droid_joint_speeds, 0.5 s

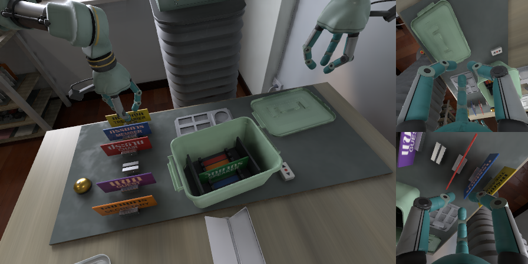R joints 95 63 -102 123 -123 98 33, 400 -302 165, 0 1 -100, -100 3 0, 30, tips 0 -24 147, 20 11 147, -20 12 147. L joints 86 42 -72 103 -139 134 18, 495 221 261, 0 0 -100, 99 12 0, 23, tips 0 20 146, 17 -10 146, -17 -10 146. Torso joints 360. Base. Camera 863 -173 554, -64 10 -76, 24 97 -7

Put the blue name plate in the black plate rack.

[-0.32, 0.09, -0.08, -0.04, -0.19, -0.30, 0.09, 0.79, 0.000, 0.000, 0.000, 0.000, 0.000, 0.000, 0.000, 0.000, 0.000, 0.00, 0.00, 0.00, -0.01, 0.00, 0.00, 0.00, 0.84, 0.000, 0.000, 0.000, 0.000, 0.000, 0.000, 0.000, 0.000, 0.000, 0.000, 0.000, 0.000, 0.000]
